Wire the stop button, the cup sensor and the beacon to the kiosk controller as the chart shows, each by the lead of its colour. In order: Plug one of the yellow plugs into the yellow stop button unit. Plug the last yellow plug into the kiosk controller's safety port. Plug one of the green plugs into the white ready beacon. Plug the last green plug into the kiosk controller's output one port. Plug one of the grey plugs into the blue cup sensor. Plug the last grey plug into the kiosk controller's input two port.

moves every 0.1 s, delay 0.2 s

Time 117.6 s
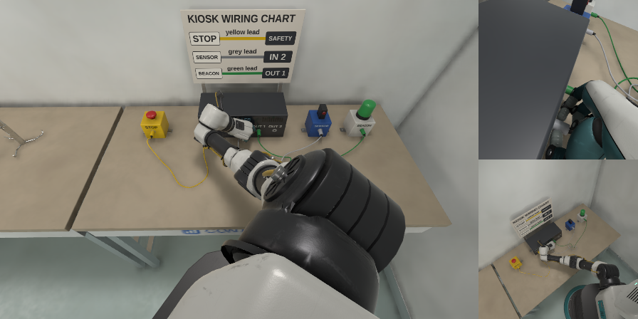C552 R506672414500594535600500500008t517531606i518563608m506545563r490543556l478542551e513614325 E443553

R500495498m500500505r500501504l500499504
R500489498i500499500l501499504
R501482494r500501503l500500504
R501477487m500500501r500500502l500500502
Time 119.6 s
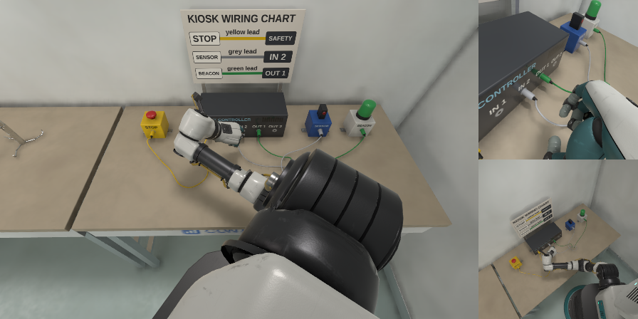C552 R492653390492594533597500524016t517525607i517569608m506543574r490540566l478539560e524624309 E443553

R487494469500494500500
R491495479500495500500
R495497488
hold
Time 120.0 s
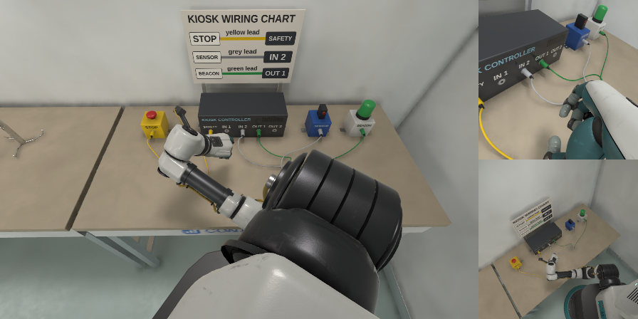C552 R482648372486594532592500540016t517525607i517569608m506543574r490540566l478539560e520630295 E443553

hold
hold
hold
hold
R498499499
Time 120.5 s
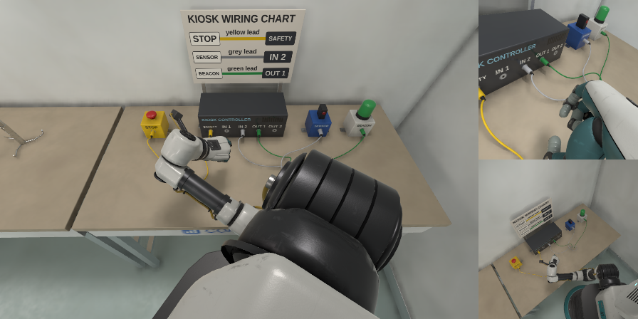C552 R481647369485594531591500542016t517525607i517569608m506543574r490540566l478539560e520630292 E443553

hold
hold
hold
hold
hold
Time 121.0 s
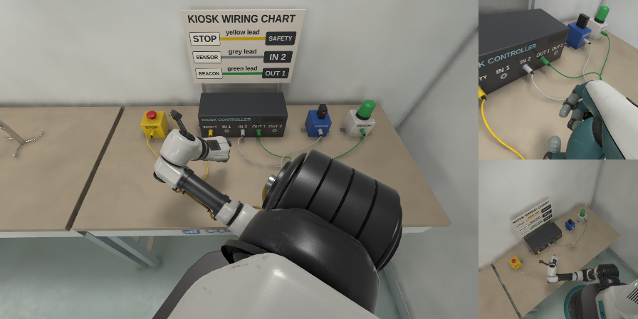C552 R480648369485594531591500542016t517525607i517569608m506543574r490540566l478539560e519630292 E443553

hold
hold
hold
hold
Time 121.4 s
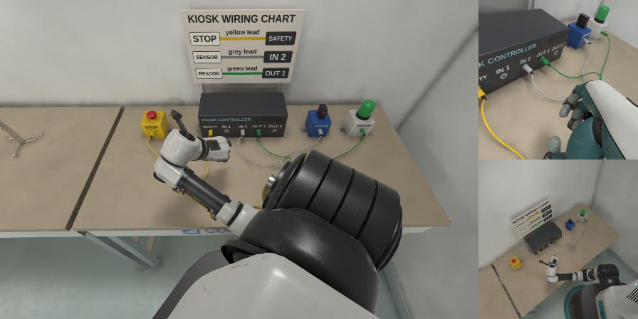C552 R480648369485594531591500542016t517525607i517569608m506543574r490540566l478539560e519630292 E443553

hold
hold
hold
hold
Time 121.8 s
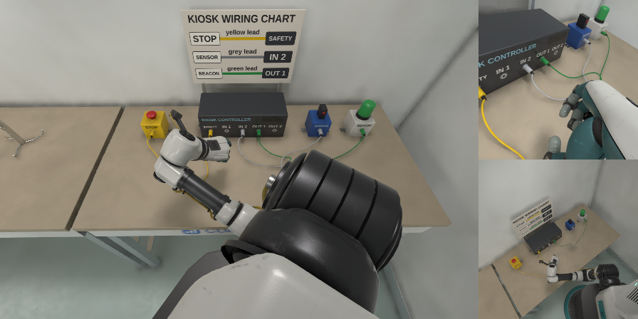C552 R480648369485594531591500542016t517525607i517569608m506543574r490540566l478539560e519630292 E443553

done
